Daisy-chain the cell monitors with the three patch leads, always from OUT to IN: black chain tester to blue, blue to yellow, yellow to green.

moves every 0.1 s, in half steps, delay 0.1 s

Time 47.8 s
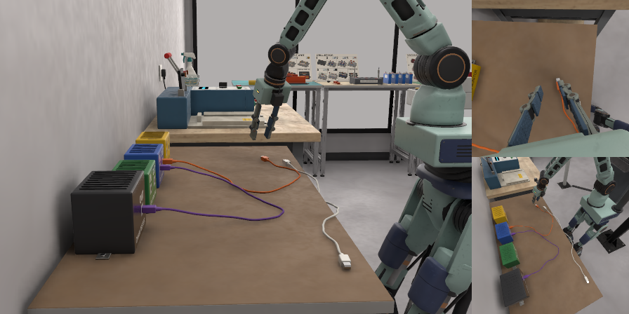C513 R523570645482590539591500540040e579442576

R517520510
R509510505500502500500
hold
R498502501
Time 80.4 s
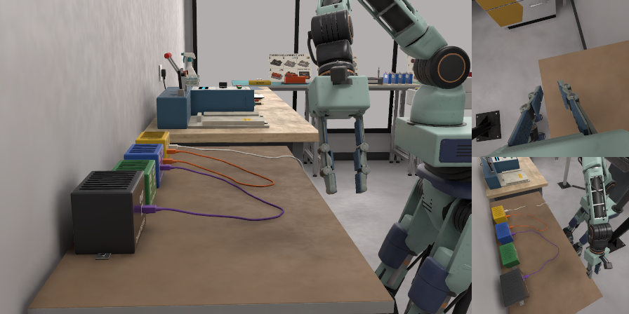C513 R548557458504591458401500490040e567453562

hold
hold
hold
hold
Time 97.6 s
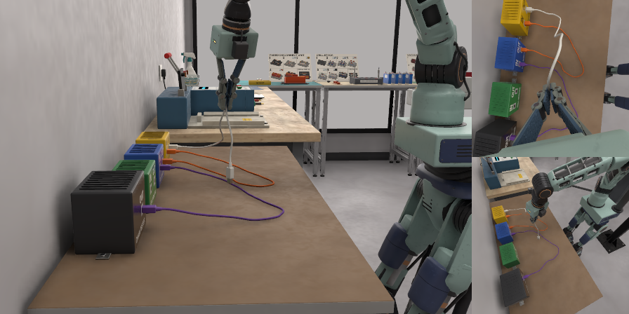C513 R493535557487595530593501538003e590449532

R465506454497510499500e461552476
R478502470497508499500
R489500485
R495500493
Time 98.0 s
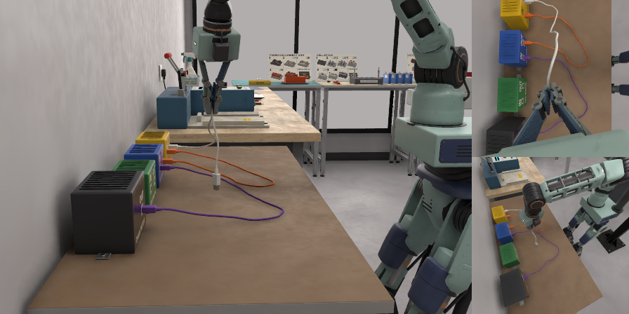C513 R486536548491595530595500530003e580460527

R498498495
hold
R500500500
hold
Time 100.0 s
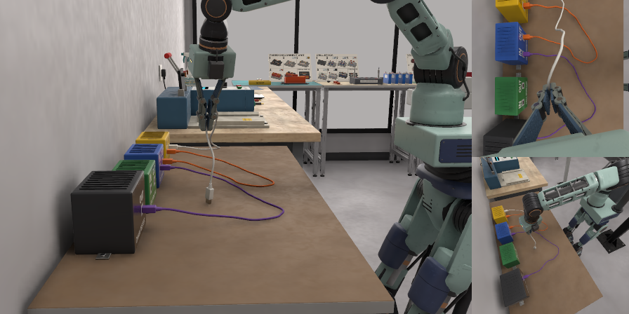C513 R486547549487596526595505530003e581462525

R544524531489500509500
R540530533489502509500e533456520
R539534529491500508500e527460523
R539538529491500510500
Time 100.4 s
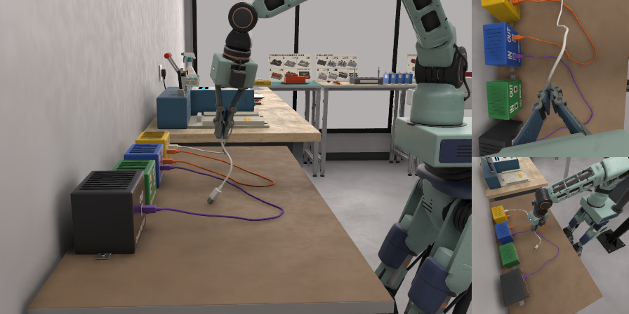C513 R494553555480596519595514529003e587454527

R540538526490500511500
R540538526489500509500
R538538527489500509500
R535542526489500509500e504482529
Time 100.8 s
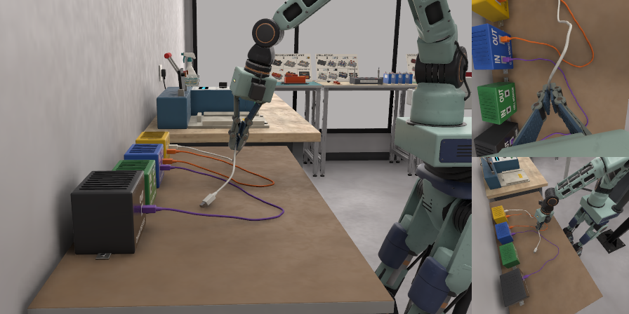C513 R503563561471595511593525528003e592445535

R535544526490500511500e498488525
R535546524490500511500e492486536
R531542521491500508500e484484548
R528538518492500508500e482486554
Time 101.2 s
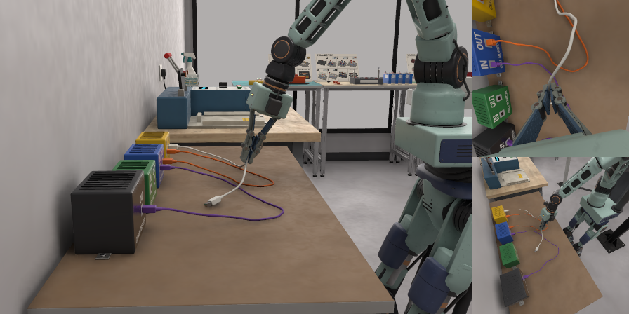C513 R510571566465593504591533526003e592442540

R523532514492500508500e481490552
R522530515492500506500e481498537
R519530514493500505500e480510504
R516526511495498504500e483520477
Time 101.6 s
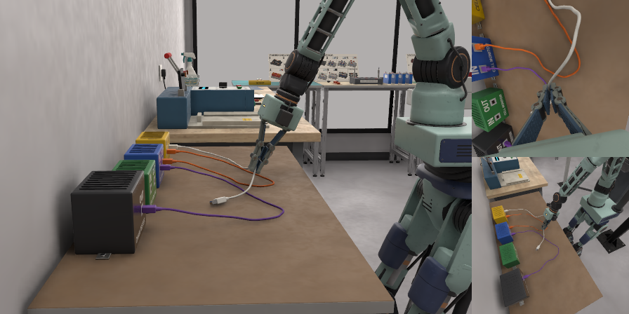C513 R515579570460592499589539523003e588440551

R510516507498498505500e491520469
R504508505e495514478
Re499506487
hold
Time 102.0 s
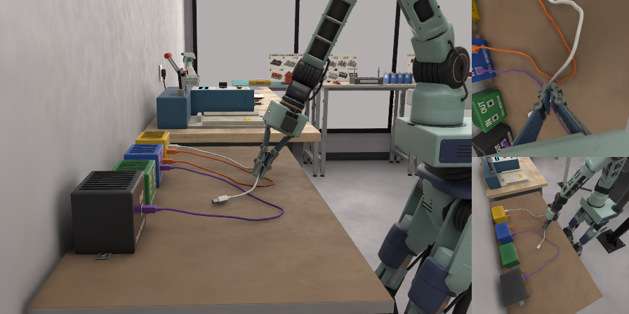C513 R517582571457590497588542523003e585444546

hold
hold
hold
hold
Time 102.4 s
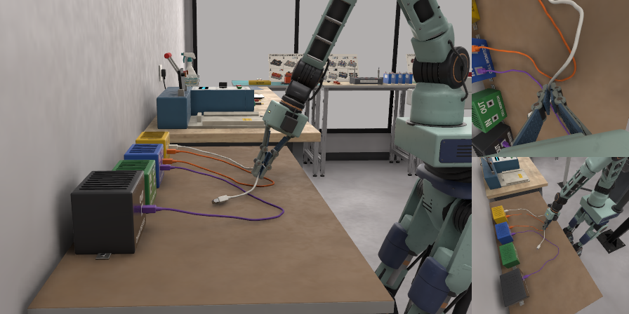C513 R517582571457590497588542523003e585444545

hold
hold
R500500500500500500536
hold
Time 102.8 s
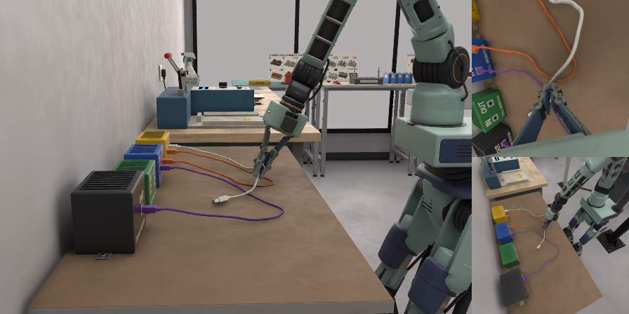C513 R517582571457590497588542523006e585444545

hold
hold
hold
hold
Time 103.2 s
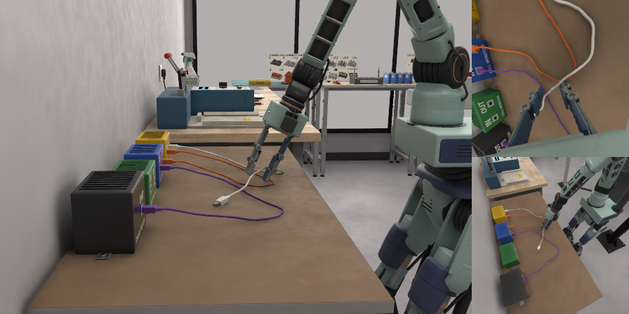C513 R517582571457590497588542523039e585444545

R504492500
R513474499e527482501
R519458498500496500500e545472498
R518446496503492501500e556468499
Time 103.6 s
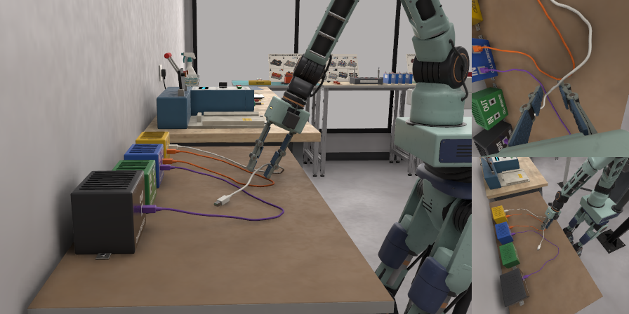C513 R519577571457590497587542524040e590441545

R510448493505484502500e553474496
R501460487510476502500e538486488
R490474482510470502500e520500480
R480480480511466504500e509504481
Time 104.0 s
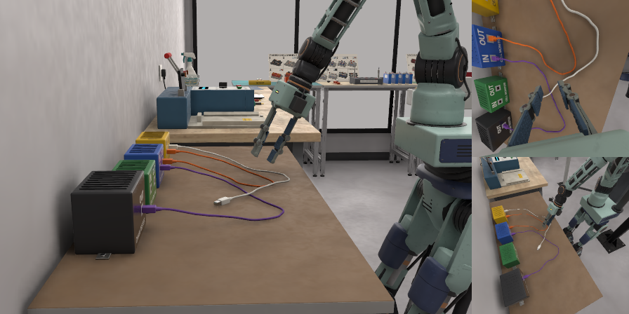C513 R520567568456590494581542541040e599437543

R480488480511466504500
R477492477511466504500
R476494480513466505500
R477494482511466506500
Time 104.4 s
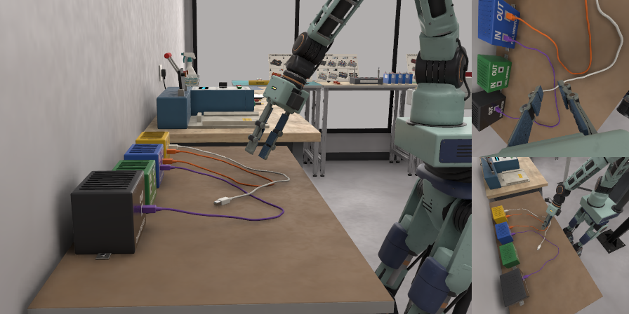C513 R515565564455589491566539564040e599439541

R479494481511466504500
R480494480511466504500e490502502
R480496478511464504500e490502502
R479498481511466504500e488506499
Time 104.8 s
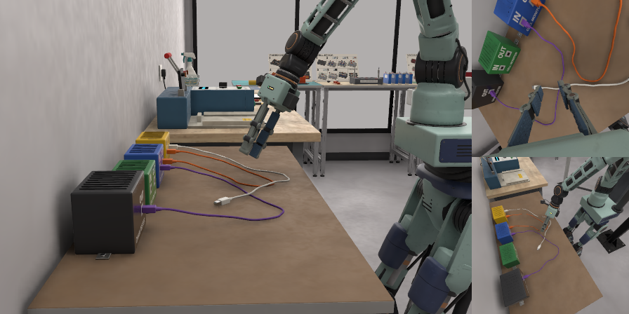C513 R511564560455589487548536580040e597439541

R480500480511466504500e489512490
R482502479511466504500e488518477
R483506481511466506500e485520476
R482506479511466506500
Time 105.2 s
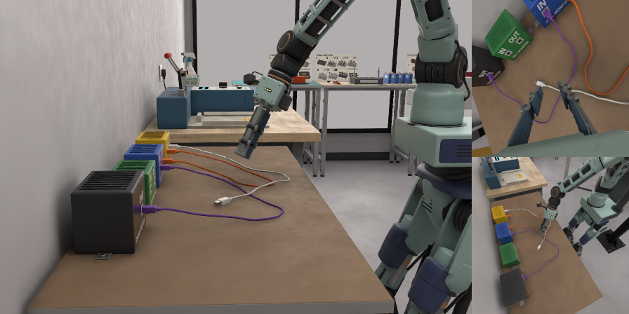C513 R507564556457589483524529593040e594442538

R483508481511466504500
R484508483511466504500
R483512481511466504500
R482512479511466504500e483526477
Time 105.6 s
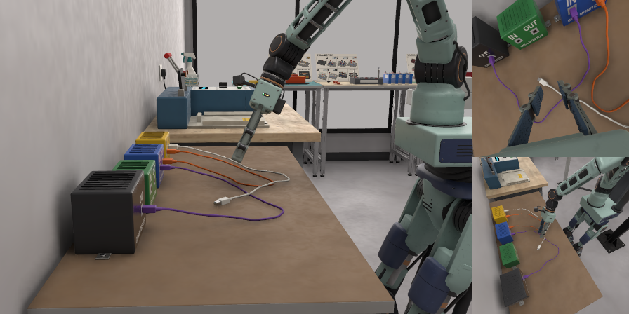C513 R503566551459589479497522598040e591446535

R485514480511466504500e484530472
R486514478511466506500e486524482
R485514480510466507500
R486516482509468505500
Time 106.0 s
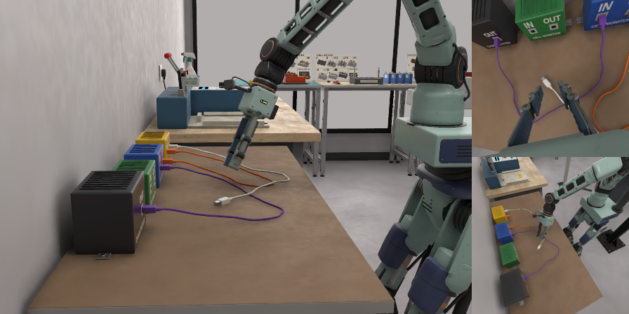C513 R499569547462589476471513595040e587451531

R485516480511466504500e482532475
R487516480511466504500e486536469
R487514480511470504500
R489510485508476503500
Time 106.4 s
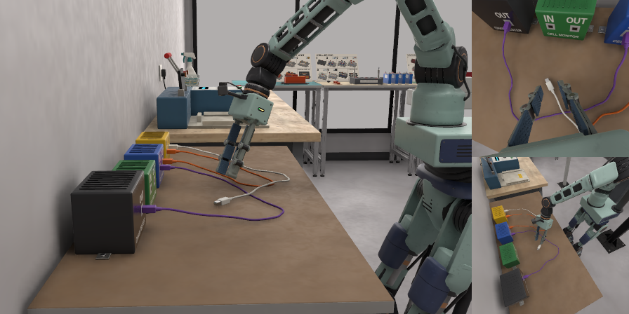C513 R496573542466590474445503584040e583459526

R493508490505482502500
R497504493503490503500
R498502495501494502500
hold
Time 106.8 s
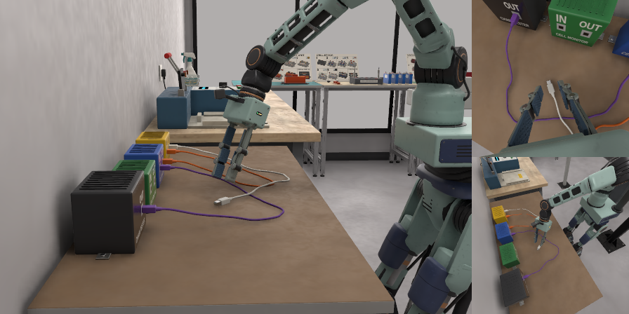C513 R495574540467591473437500578040e582460525

hold
hold
R502518499500496500492
R504536500502492499500e484526489
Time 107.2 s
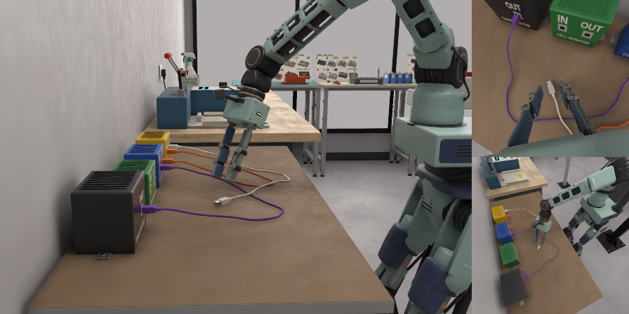C513 R494575540467590473437500578040e581460525

R504546500502490499500e480540480
R502544499501490502500e478540485
R501540502e482532493
R499534503e486532489
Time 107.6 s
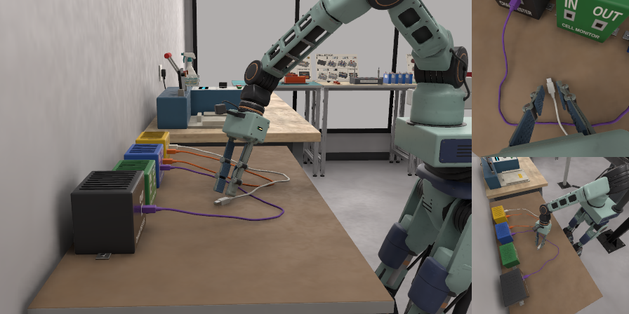C513 R495584540469591471431500573032e577467523

R500522500500500500500e493530484
R499510498e499522483
R500504500e500512491
hold
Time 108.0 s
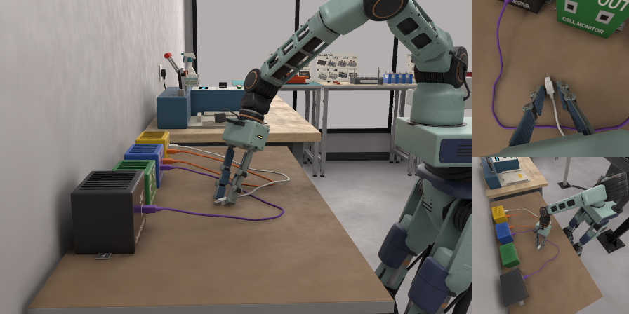C513 R495588540469591471431500573032e576473520

hold
R500504500500500500490
R500504500500500500490
R500504500500500500490
R501504502500500500473
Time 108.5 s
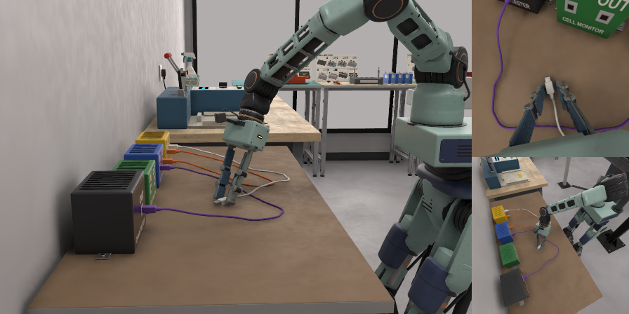C513 R495588540469591471431500573022e576474519

hold
hold
R500502500
hold
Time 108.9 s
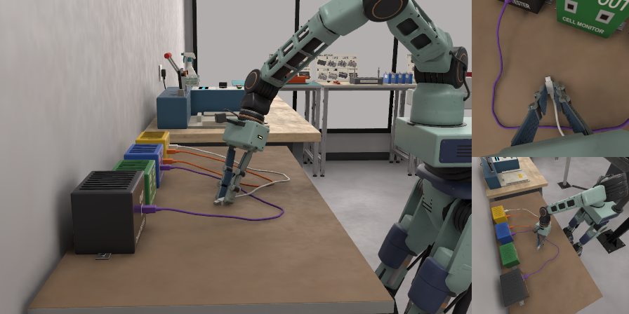C513 R495588540469590471431500573016e575474520

R500500500
R500486500
R502470499
R502452499
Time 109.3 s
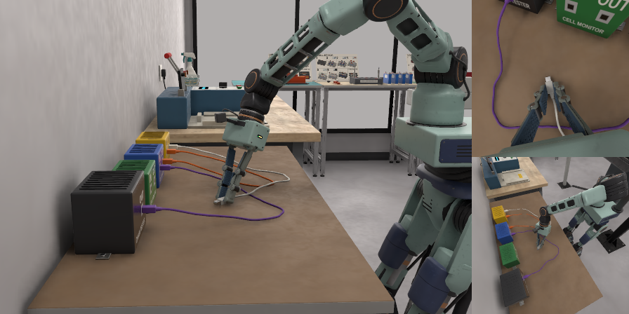C513 R495587540469590471431500573016e576473520

R503444497
R499446498
R498460501
R500480500
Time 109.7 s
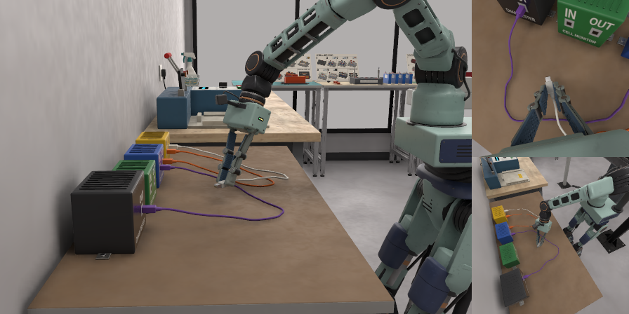C513 R495575540469590471431500573016e581466520

R500494500
hold
R498500501
R497500499500502500500
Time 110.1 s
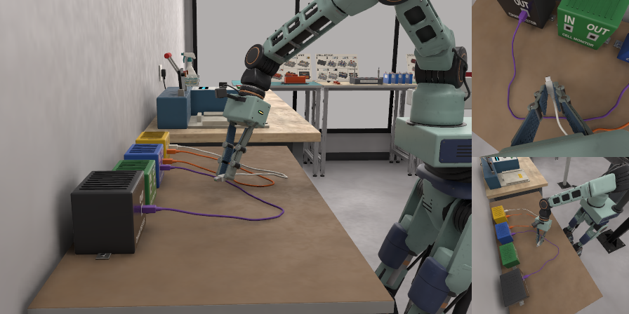C513 R496574540469591471431500573016e582465520

R491500495500508500500
R484498489500514500500
R475498483500522500500
R466498478500530500500
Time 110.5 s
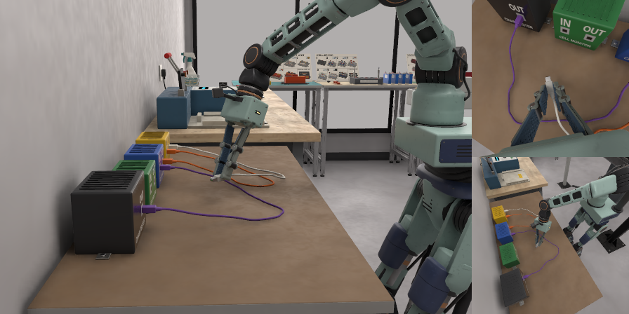C513 R493573538467591473437500578016e582466519

R460498474501534502500
R460498474501536502500
R461498476501536502500
R457498477500536500500
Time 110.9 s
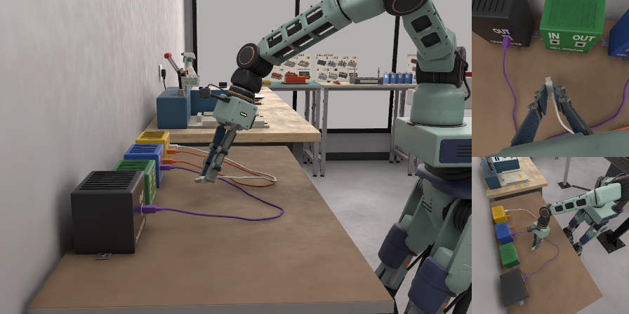C513 R483573532461591484463500593016e585473512

R454506481500536500500
R452512486499536503500
R453518492499530503500
R453518497498524501500
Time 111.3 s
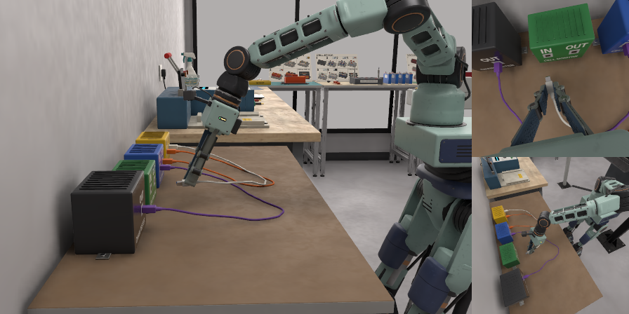C513 R474575529458591494485500599016e583480509

R456514500500516500500
R462508497501508502500
R473504499
R482502499
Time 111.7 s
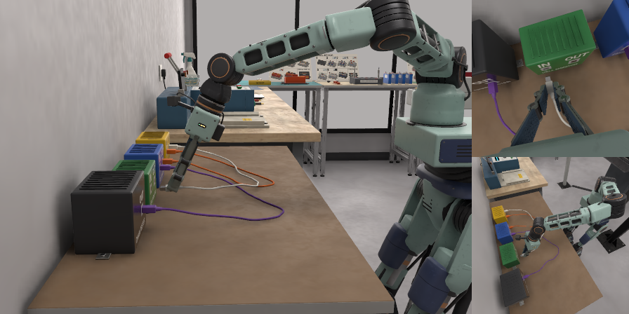C513 R465577529458591499496499600016e577490510

R492500501498500501500
R496500500
hold
hold
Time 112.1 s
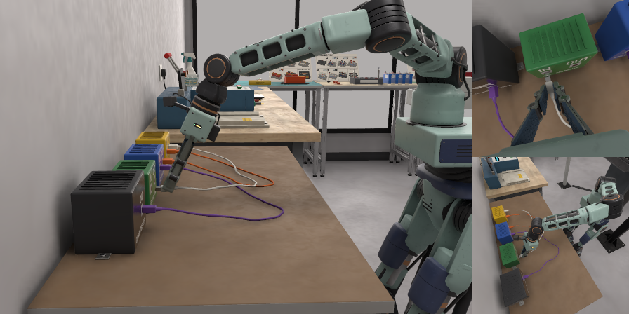C513 R463578529457590498496500600016e576490511

R500498500
hold
hold
hold
R494500501
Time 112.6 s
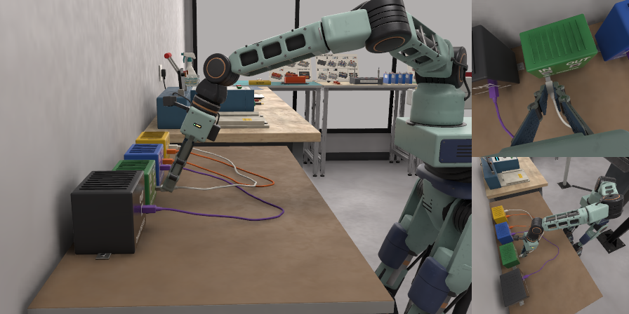C513 R463577529457590498496500600016e576490511

R489502500
R485502500
R485500500
R486500502
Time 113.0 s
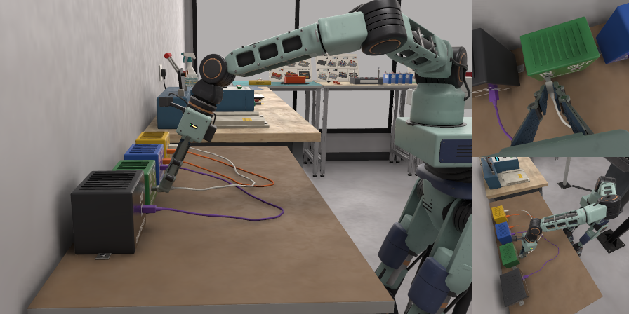C513 R460577529457590498496500600016e574492512

R487500501
hold
hold
hold
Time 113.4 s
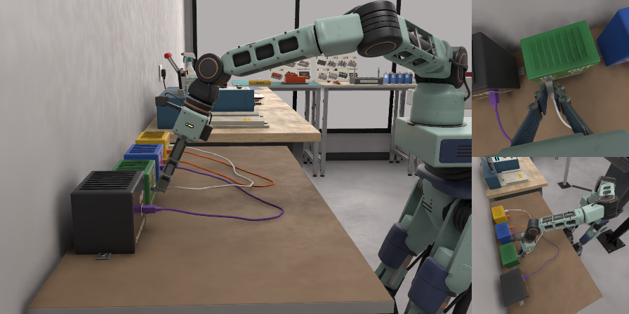C513 R459577529458591498495500600016e572492513

R489502500
R485502500
R480502500
R478502501
R482502499
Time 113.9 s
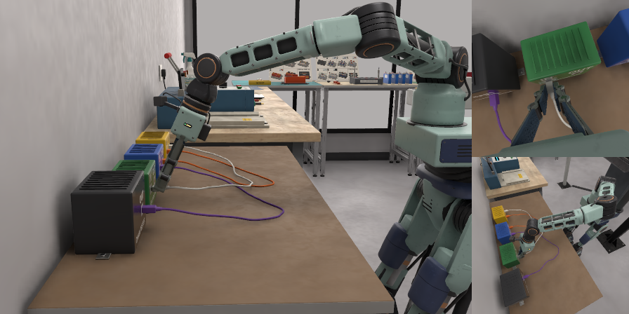C513 R458577529458591498495500600016e571493514

R487502499
R496502500
R505504502
hold
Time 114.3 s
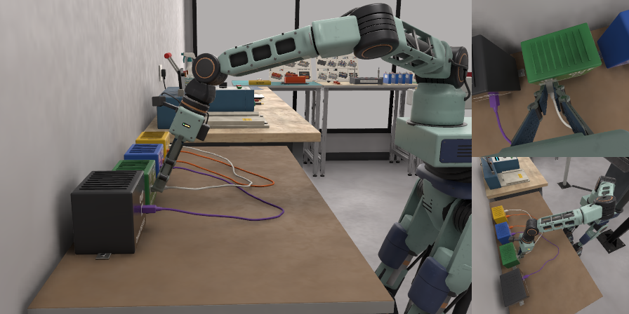C513 R458577529458591498495500600016e571493514

R505502502
hold
hold
R505502502501502497524
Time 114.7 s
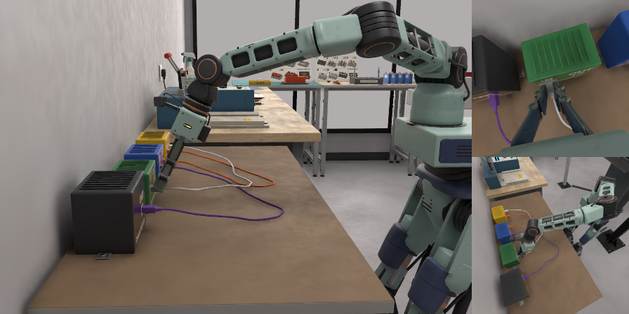C513 R458577529457590498495500600016e572493513

hold
hold
hold
hold
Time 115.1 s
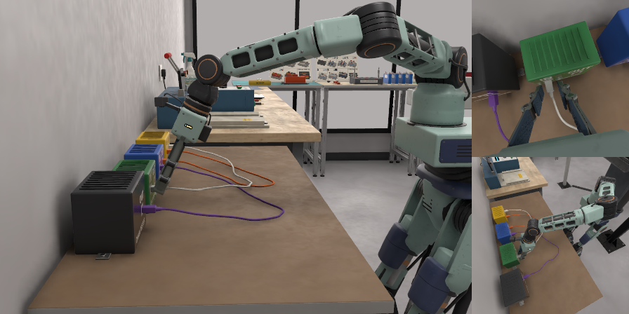C513 R459578529457590499496500600040e572493513

hold
R504490500
R512470501
R525448502
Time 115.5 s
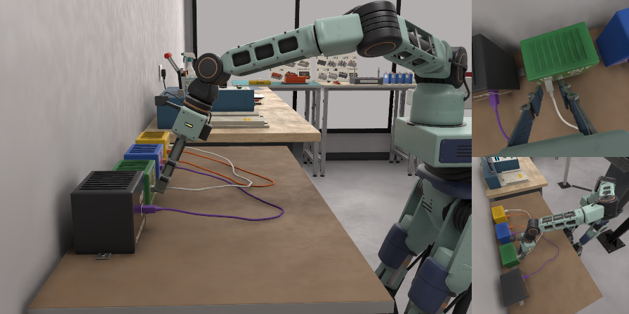C513 R459576529458591499496500600040e572492513

R541428499
R556418499
R568420501
R571426504
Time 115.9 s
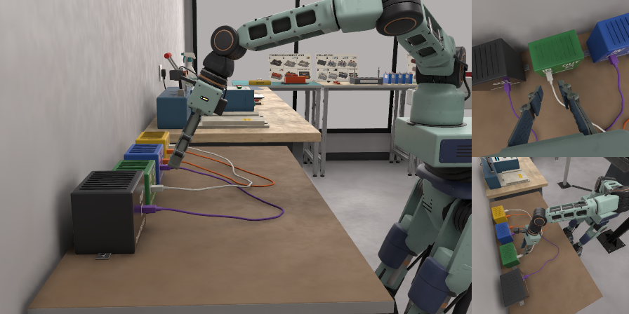C513 R469560529457590498496500600040e581481510

R569432503
R557446501
R542464501
R527480501
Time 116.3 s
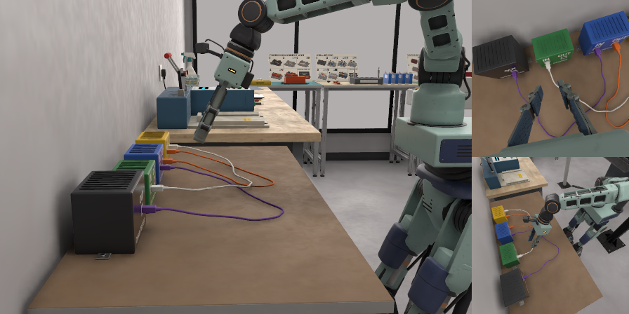C513 R483547530457590498496500600040e596469508

R515490500
R506494499
hold
hold
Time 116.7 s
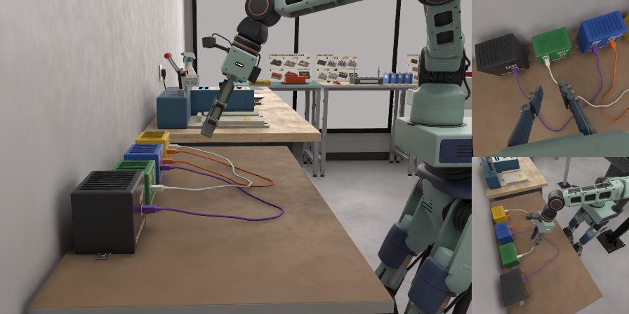C513 R486545530457590498496500600040e599467507

hold
hold
hold
hold
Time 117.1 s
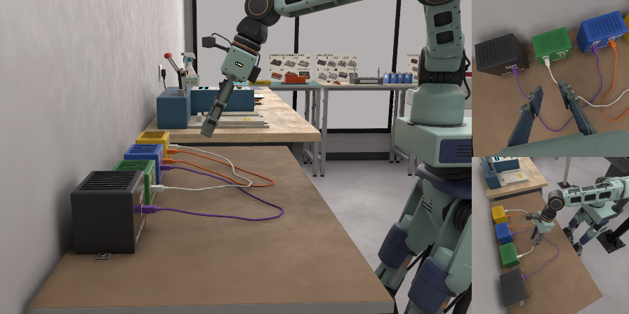C513 R486545530458591499496500600040e599467507

hold
hold
hold
hold
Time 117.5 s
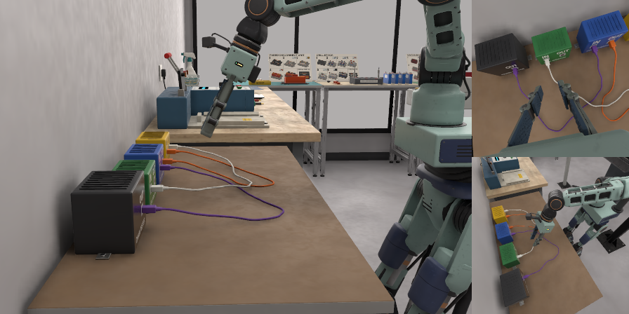C513 R486545530458591499496500600040e599467507

done
